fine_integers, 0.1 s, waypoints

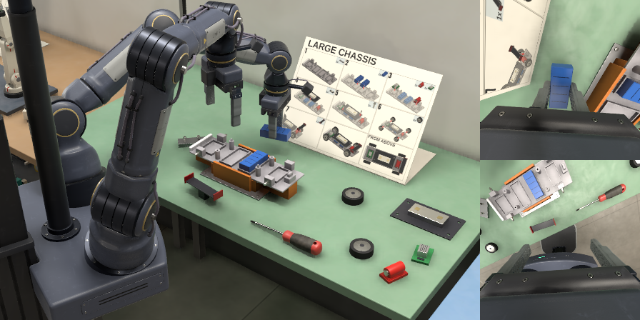R 373 -56 290, 0 0 -100, 0 -100 0, 110. L 632 116 69, -1 0 -100, -80 -60 1, 33. Base. Camera -327 -1349 1101, 42 73 -54, 86 -51 -1
37318,-5589,28986,31411,-5,-34,11000,63229,11583,6869,28027,-14104,-104,3331,0,0,0

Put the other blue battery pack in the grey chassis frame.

37223,-5562,29034,31412,-3,-16,11000,60222,10878,8049,29588,-10473,-13,2360,-6,-6,0
